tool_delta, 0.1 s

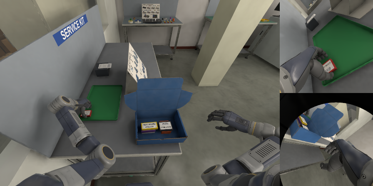R 395 537 305, -29 87 40, -69 -48 53, 44, tips 15 18 125, 21 76 126, 4 77 126, -13 77 122, -27 79 109. L -342 598 430, 0 100 0, -1 0 -100, 61, tips 15 -9 124, 21 -84 126, 4 -85 125, -13 -85 122, -27 -87 109. Base. Camera 1475, 0 71 71, 100 0 0

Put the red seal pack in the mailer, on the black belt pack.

R500500500500500500499t500500500i500500500m500499500r500499500l500500500 L499497505500500500495t500494500i500502500m500502500r500501500l500501500
